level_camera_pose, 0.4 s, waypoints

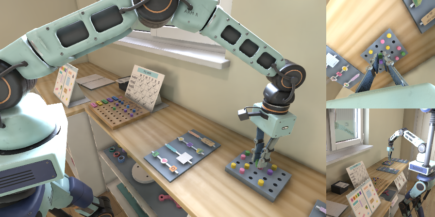R 299 432 446, 1 100 1, -24 0 97, 14. Base. Camera 1281, -1 48 88, 100 2 0
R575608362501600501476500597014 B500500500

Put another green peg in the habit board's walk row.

R546607384501600500451500587008
